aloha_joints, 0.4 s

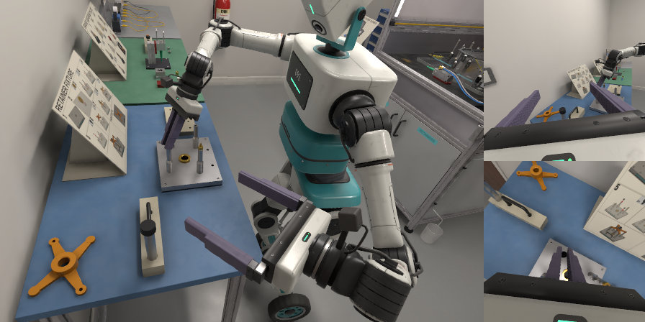R joints 92 19 -91 98 -106 74 52, 521 16 144, 35 20 -91, 48 -87 0, 14. L joints -13 47 60 106 -57 81 -45, 396 435 344, 73 -68 -7, -68 -73 2, 128. Torso joints 365. Base. Camera 446 761 709, -17 -75 -64, -99 13 11
[-0.220, 0.814, 1.055, 1.842, -1.003, 1.410, -0.786, 1.00, 1.614, 0.337, -1.588, 1.705, -1.856, 1.296, 0.908, 0.11, 0.365, 0.000, 0.000, 0.000]

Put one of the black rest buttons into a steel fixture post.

[-0.219, 0.814, 1.054, 1.842, -1.003, 1.409, -0.786, 1.00, 1.613, 0.333, -1.587, 1.695, -1.848, 1.299, 0.901, 0.25, 0.365, 0.000, 0.000, 0.000]
